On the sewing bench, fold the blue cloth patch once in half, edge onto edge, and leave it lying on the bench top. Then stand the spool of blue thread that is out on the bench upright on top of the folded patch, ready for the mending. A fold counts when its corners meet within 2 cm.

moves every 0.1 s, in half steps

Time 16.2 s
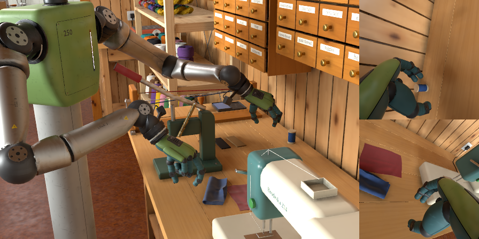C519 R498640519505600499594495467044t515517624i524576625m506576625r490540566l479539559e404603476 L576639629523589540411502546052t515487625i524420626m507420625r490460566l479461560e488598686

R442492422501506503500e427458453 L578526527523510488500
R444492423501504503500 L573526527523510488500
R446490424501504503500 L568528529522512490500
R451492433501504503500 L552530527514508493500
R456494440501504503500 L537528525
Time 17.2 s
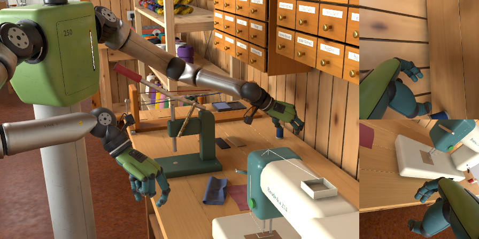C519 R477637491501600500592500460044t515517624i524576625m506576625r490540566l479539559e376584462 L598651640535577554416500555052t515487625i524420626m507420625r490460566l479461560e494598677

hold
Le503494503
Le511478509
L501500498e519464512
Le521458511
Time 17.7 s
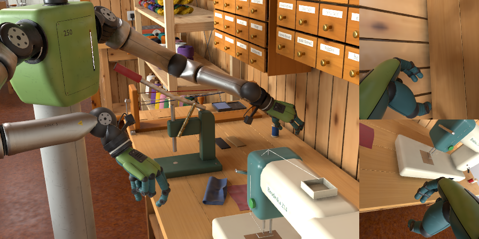C519 R477637491500600500592500460044t515517624i524576625m506576625r490540566l479539559e377584462 L598651640535576554417500555052t515487625i524420626m507420625r490460566l479461560e496594679

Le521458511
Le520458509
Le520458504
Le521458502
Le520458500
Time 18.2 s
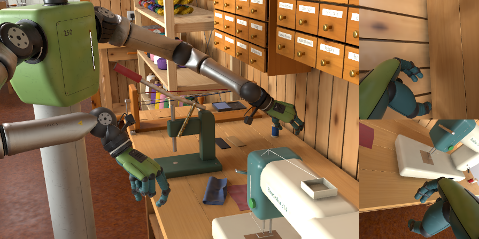C519 R477637491500600500592500460044t515517624i524576625m506576625r490540566l479539559e377584462 L598651640536576554416500555052t515487625i524420626m507420625r490460566l479461560e502582680

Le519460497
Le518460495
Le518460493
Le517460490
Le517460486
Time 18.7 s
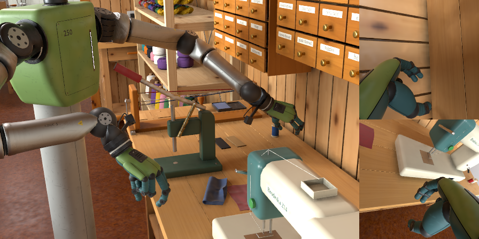C519 R477637491500600500592500460044t515517624i524576625m506576625r490540566l479539559e377584462 L598651640536576554416500555052t515487625i524420626m507420625r490460566l479461560e507571678

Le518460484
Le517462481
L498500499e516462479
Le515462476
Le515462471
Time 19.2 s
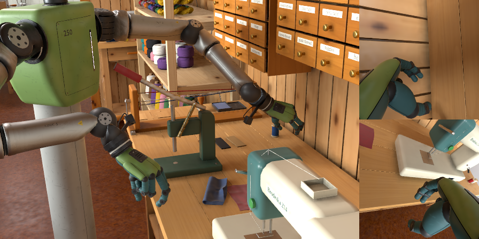C519 R477637491500600500592500460044t515517624i524576625m506576625r490540566l479539559e377584462 L598651640536576554417500555052t515487625i524420626m507420625r490460566l479461560e511561673

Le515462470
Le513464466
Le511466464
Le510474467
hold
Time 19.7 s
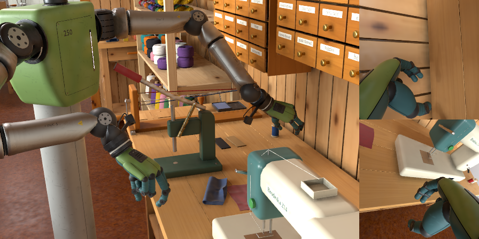C519 R477637491500600500592500460044t515517624i524576625m506576625r490540566l479539559e377584462 L598651640536577554417500555052t515487625i524420626m507420625r490460566l479461560e514552664

hold
hold
hold
L489500515e495500522
L478498530e487504549
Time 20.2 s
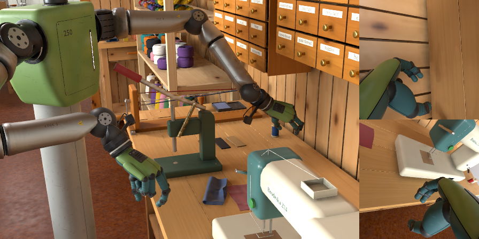C519 R477637491501600500592500460044t515517624i524576625m506576625r490540566l479539559e377584462 L597651641535577554416500555052t515487625i524420626m507420625r490460566l479461560e514551666

L472498540e479508567
L468498549e473512578
L465498557e464516583
L466502559e462520577
L481516555e470526554
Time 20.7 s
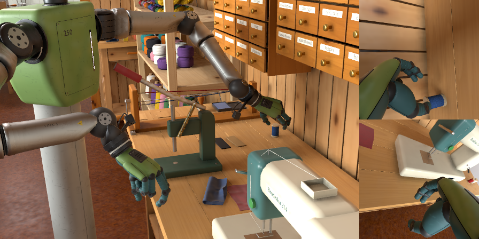C519 R477637491501600500592500460044t515517624i524576625m506576625r490540566l479539559e377584462 L589651653535577554416500555052t515487625i524420626m507420625r490460566l479461560e506555686

L497530547e479532528
L510534533e489534510
L511530524e492532503
L509522515499500502500e496522498
L507514509e500512496
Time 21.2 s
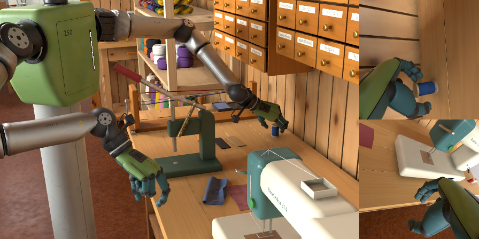C519 R477637491501600500592500460044t515517624i524576625m506576625r490540566l479539559e377584462 L589658664535577554416499555052t515487625i524420626m507420625r490460566l479461560e503563690

L505506504500500500500e502506496
hold
hold
Lt500497500i500503500m500503500
Lt500492500i500508500m500509500
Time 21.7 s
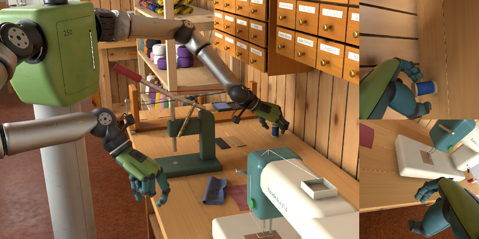C519 R477637491501600500592500460044t515517624i524576625m506576625r490540566l479539559e377584462 L590659664535577554416499555052t515486625i524420626m507420625r490460566l479461560e503563689

Lt500488500i500512500m500512500
Lt500488500i500513500m500512500
Lt500489500i500513500m500512500
Lt500490500i500506500m500505500
Lt500498499i499503499m500501499
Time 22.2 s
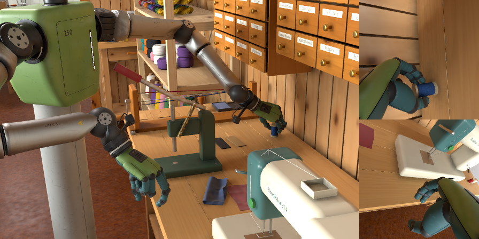C519 R477637491501600500592500460044t515517624i524576625m506576625r490540566l479539559e377584462 L590659664535577554416500555026t515475625i524434626m507435626r490460566l479461560e503563689

Lt501491497i499505498m500502498r500500499l500500499
Lt502485495i499508497m499506497r500500497l500500497
Lt502481494i499510497m499508497
Lt502482495r500500497l501500497
Li498511497m500508497r500500497l501499497
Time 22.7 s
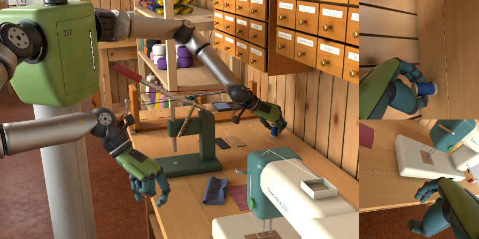C519 R477637491501600500592500460044t515517624i524576625m506576625r490540566l479539559e377584462 L590659664535577554416499555024t515473624i524434626m506435625r490460563l479461557e503563689

hold
Lr500500497l500500498
Lr500500497l500500498
hold
hold
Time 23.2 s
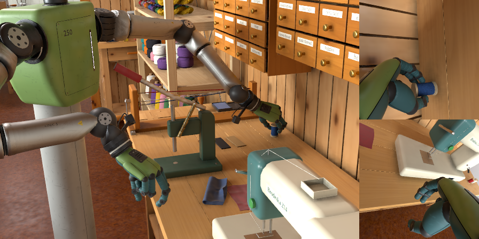C519 R477637491501600500592500460044t515517624i524576625m506576625r490540566l479539559e377584462 L590659664535577554416499555024t515473624i524434626m506435625r491460558l479460553e503563689

L500490496500494500500r499499498l500499499
L499476493500490500500
L496462485500492500500
L493452477500490500500r500498499l500499499
L487452451500490500500
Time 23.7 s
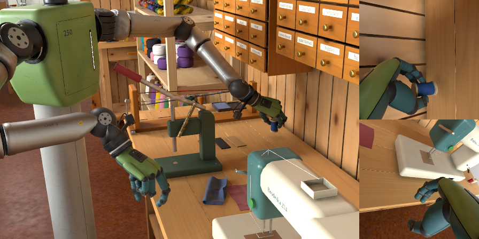C519 R477637491501600500592500460044t515517624i524576625m506576625r490540566l479539559e377584462 L589653662531577556413500550024t515473624i524434626m506435625r490459557l478459552e503560690

L482456427502490501500
L478464410502490501500e525488458
L476474405500490500500e529490449
L474478404500490500500e527496442
L474480404502490501500e527502438
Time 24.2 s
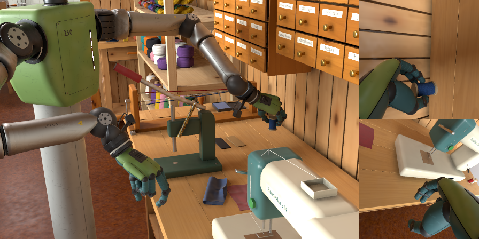C519 R477637491500600500592500460044t515517624i524576625m506576625r490540566l479539559e377584462 L582642638526577559408500540024t515473624i524434626m506435625r490458556l478458551e509557679

L474480399500490500500e526504431
L473482401500490500500e523504427
L468486403500490500500e520504424
L463488403500490500500
L457492409502490501500
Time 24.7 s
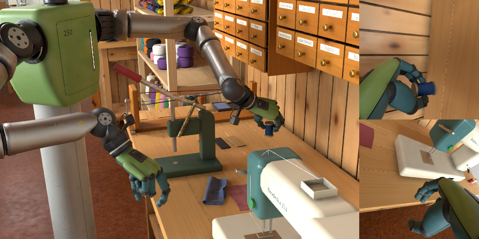C519 R477637491500600500592500460044t515517624i524576625m506576625r490540566l479539559e377584462 L574638613521577561405500532024t515473624i524434626m506435625r490458556l478458551e515558660

L450498410502490501500
L443504414500490500500e503512423
L440506417500490500500e500512424
L436508422500490500500e495518426
L432512427500490500500e490524428
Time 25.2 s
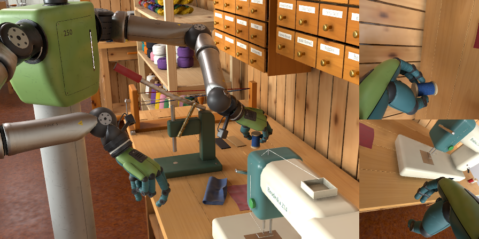C519 R477637491500600500592500460044t515517624i524576625m506576625r490540566l479539559e377584462 L557638587514577563402500522024t515473624i524434626m506435625r490458556l478458551e515563639

L429514428500492500500e487524429
L428514425500494500500e484524427
L427516427e479526428
L431516428e476524431
L432518431e471524431
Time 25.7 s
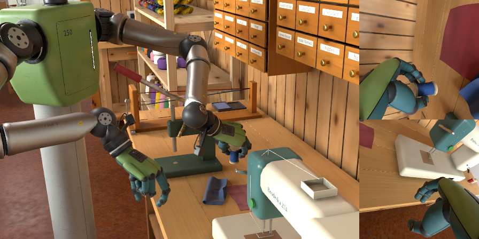C519 R477637491500600500592500460044t515517624i524576625m506576625r490540566l479539559e377584462 L537643568512577563402500518024t515473624i524434626m506435625r490458556l478458551e510569619

L435520435
L446522448
L458524460
L470522474
L480518485
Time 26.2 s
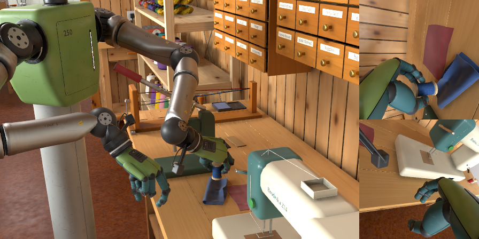C519 R477637491500600500592500460044t515517624i524576625m506576625r490540566l479539559e377584462 L524648555512577563402500518024t515473624i524434626m506435625r490458556l478458551e502576606

L492510494
hold
hold
hold
L500500500e501490494
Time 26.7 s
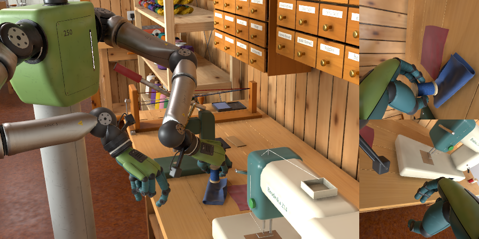C519 R477637491501600500592500460044t515517624i524576625m506576625r490540566l479539559e377584462 L522650554512577563402500518024t515473624i524434626m506435625r490458556l478458551e501577605

Le502472486
Le502460479
Le501458477
hold
hold
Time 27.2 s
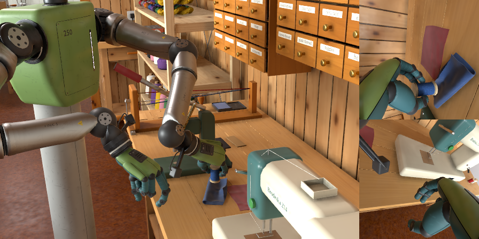C519 R477637491500600500592500460044t515517624i524576625m506576625r490540566l479539559e377584462 L522650554512577563402501518024t515473624i524434626m506435625r490458556l478458551e501569601

R500500500
hold
hold
hold
L500504500
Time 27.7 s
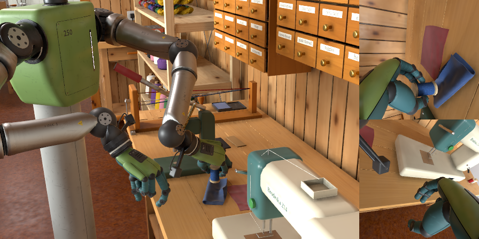C519 R477637491501600500592500460044t515517624i524576625m506576625r490540566l479539559e377584462 L522650554512577563402500518024t515473624i524434626m506435625r490458556l478458551e501569601

L500508500
L500510500
L500510500
L499512502
L499512502
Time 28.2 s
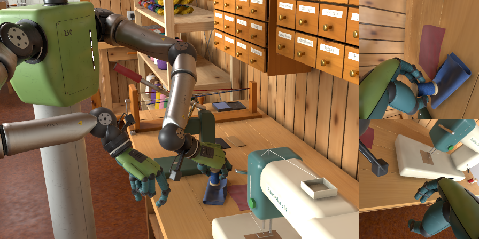C519 R477637491500600500592500460044t515517624i524576625m506576625r490540566l479539559e377584462 L522653554512577563402500518024t515473624i524434626m506435625r490458556l478458551e501571601

L500512500e497516503
L498512499e497516503
L499510502e497514503
L500510500e497512503
L500512500e497516503
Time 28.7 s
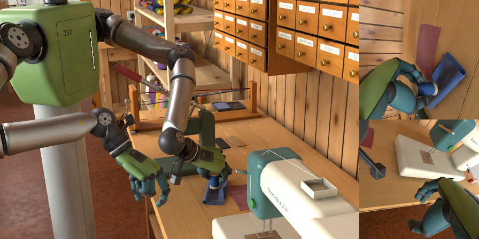C519 R477637491501600500592500460044t515517624i524576625m506576625r490540566l479539559e377584462 L522656554512577563402500518024t515473624i524434626m506435625r490458556l478458551e500574601

L500510500i498512497r500499499e496516505
L500508500e496516505
L500508500e496516505
L500506500e496516505
L500508500e496516505
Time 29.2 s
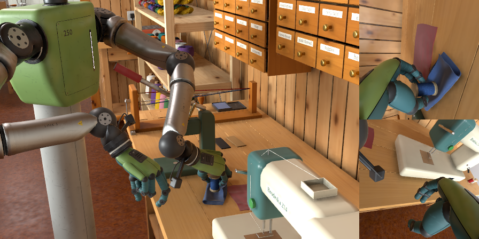C519 R477637491501600500592500460044t515517624i524576625m506576625r490540566l479539559e377584462 L522658554512577563402500518024t515474624i524434626m506435625r490457556l478458551e499579603

L500508500e496516505
L500506500e496514505
L500500500e501496498
hold
hold
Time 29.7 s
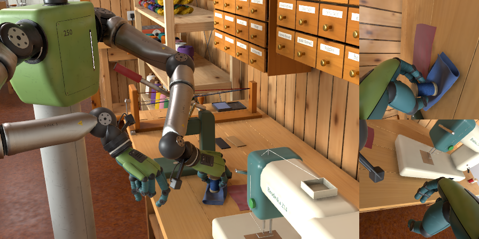C519 R477637491501600500592500460044t515517624i524576625m506576625r490540566l479539559e377584462 L522659554512577563402501518024t514474624i524434626m506435625r490457556l478458551e498580603

hold
hold
L500500500
Lt502490498i499507498m500504499
Lt500498500i500501500m500501500
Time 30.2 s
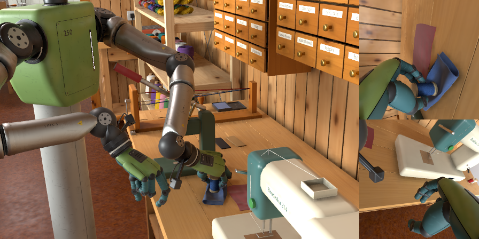C519 R477637491501600500592500460044t515517624i524576625m506576625r490540566l479539559e377584462 L522659554512577563402500518024t514474624i524434626m506435625r490457556l478458551e498580603

Lt500501500i500499500m500499500
Lt500501500i500498500m500498500
Lt500501500i500498500m500498500
Lt500502500i500497500m500497500
Lt500507500i500492500m500492500r500502502l500501502
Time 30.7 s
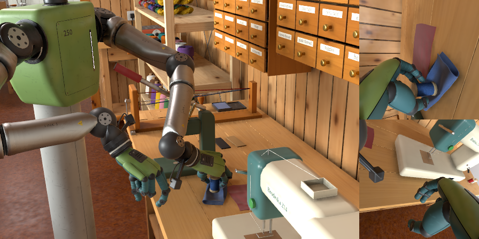C519 R477637491501600500592500460044t515517624i524576625m506576625r490540566l479539559e377584462 L522659554512577563402500518029t514476624i524432626m506433625r490457556l478458551e498580603

Lt501508500i500491500m500491500r500501504l500501503
Lt501505500i500494499m500493500r500503505l501503504
Lr500501506l501501505
hold
Lr500500504l500500503
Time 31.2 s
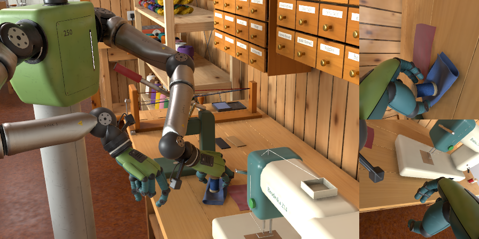C519 R477637491501600500592500460044t515517624i524576625m506576625r490540566l479539559e377584462 L522659554512577563402500518045t515483624i524423625m506424625r490460562l479461556e498580603

L500496500t500504500i500497500m500496500
L500484500t500508500i500493500m500492500r500500502l500500502e504504511
L502466501t500507500
L501448503
L504432502
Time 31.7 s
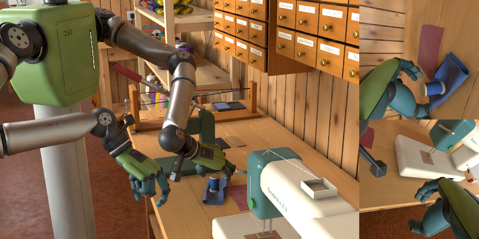C519 R477637491501600500592500460044t515517624i524576625m506576625r490540566l479539559e377584462 L522651554512577563402501518059t515490624i524416625m506416625r490460566l478461559e501578605

L512418507e528448516
L523414512
L530426517
L530442517
L522458514
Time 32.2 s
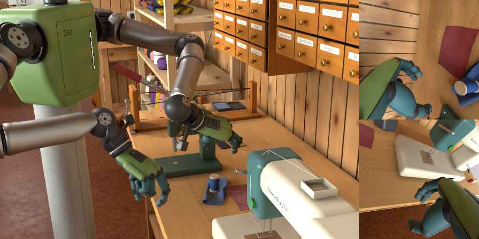C519 R477637491501600500592500460044t515517624i524576625m506576625r490540566l479539559e376584462 L528631557512577563402501518060t515490624i524416625m506416625r490460566l478461559e508566612

L516472509
L507490503
hold
L500500500
hold
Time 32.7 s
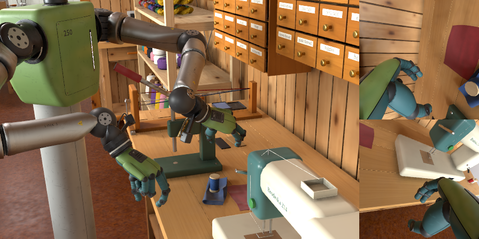C519 R477637491500600500592500460044t515517624i524576625m506576625r490540566l479539559e376584462 L530627559512577563402500518060t515490624i524416625m506416625r490460566l478461559e509564613

hold
hold
hold
hold
hold
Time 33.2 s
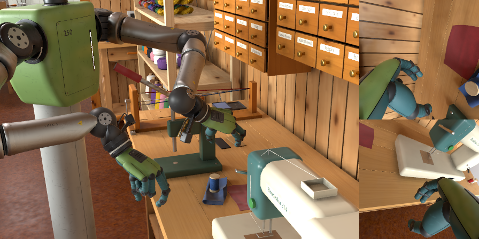C519 R477637491501600500592500460044t515517624i524576625m506576625r490540566l479539559e377584462 L530627559512577563402500518060t515490624i524416625m506416625r490460566l478461559e509563613

hold
hold
hold
hold
hold
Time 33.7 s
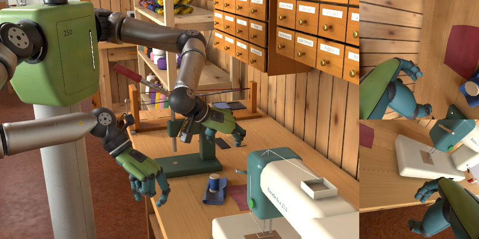C519 R477637491501600500592500460044t515517624i524576625m506576625r490540566l479539559e377584462 L530627559512577563402500518060t515490624i524416625m506416625r490460566l478461559e509563613

hold
hold
hold
hold
hold
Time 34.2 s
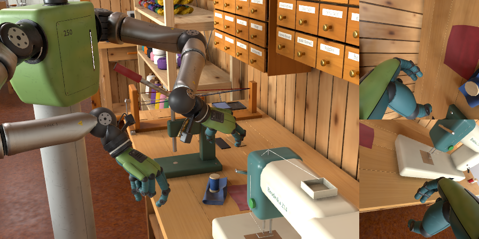C519 R477637491501600500592500460044t515517624i524576625m506576625r490540566l479539559e377584462 L530627559512577563402500518060t515490624i524416625m506416625r490460566l478461559e509563613

done
